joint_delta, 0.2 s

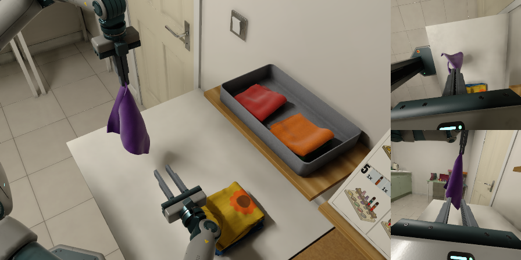R joints 52 57 -82 97 -7 47 -117, 538 -130 221, 3 100 -3, 100 -3 0, 29. L joints 108 30 -88 106 -72 97 167, 546 111 427, 0 0 -100, 100 0 0, 3. Torso joints 782. Base. Camera 269 -740 1115, 37 58 -73, 84 -54 0

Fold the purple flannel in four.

R500499500496501503500500 L499497499495500501499497 B481535500
